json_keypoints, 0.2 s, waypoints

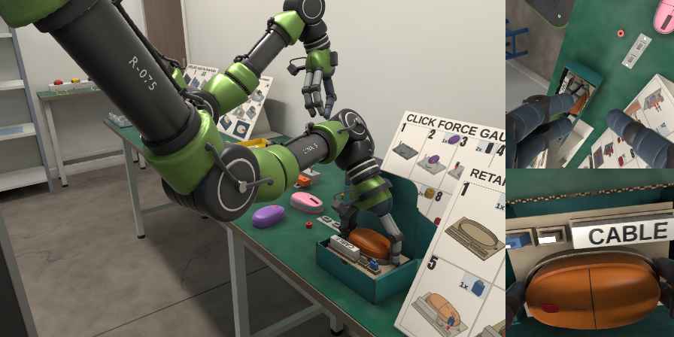R 595 -21 65, 10 2 -100, -20 98 0, 104, tips 0 -60 145, 12 61 146, -12 61 147. L 606 207 294, -17 -39 -90, 80 48 -36, 28, tips 0 23 145, 12 -22 146, -12 -22 146. Base. Camera 154 -615 505, 30 89 -35, 94 -33 -5
{"right": {"points": [584.0, -23.9, 184.4, 607.8, -82.2, 65.0, 583.1, 39.3, 65.1], "thumb": [0.0, -59.8, 145.3], "index": [11.5, 61.2, 146.4], "middle": [-11.5, 61.5, 146.6]}, "left": {"points": [626.3, 254.1, 402.8, 625.1, 218.2, 285.8, 586.8, 195.4, 303.0], "thumb": [0.0, 22.9, 145.0], "index": [11.5, -22.0, 146.4], "middle": [-11.5, -22.0, 146.4]}, "base": [0.0, 0.0, 0.000]}

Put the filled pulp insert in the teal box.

{"right": {"points": [583.4, -23.5, 156.6, 606.4, -74.1, 37.1, 584.6, 32.7, 37.4], "thumb": [0.0, -44.1, 147.0], "index": [11.5, 51.1, 147.6], "middle": [-11.5, 47.3, 148.6]}, "left": {"points": [636.5, 255.4, 417.5, 635.3, 220.3, 300.3, 595.2, 199.8, 316.7], "thumb": [0.0, 23.1, 145.0], "index": [11.5, -22.3, 146.5], "middle": [-11.5, -22.3, 146.5]}, "base": [0.0, 0.2, 0.000]}
